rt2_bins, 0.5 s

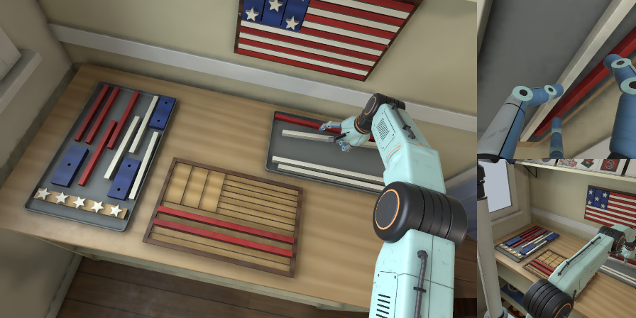R 738 -111 878, 22 1 -97, 97 3 22, 88, tips 0 2 141, 66 38 147, -67 38 147. Base. Camera 194 257 1647, 47 -3 -88, 13 -99 10

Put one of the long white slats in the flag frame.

0 129 130 113 128 128 128 99 128 128 128 128 128 128 128 128 128 128 128 128
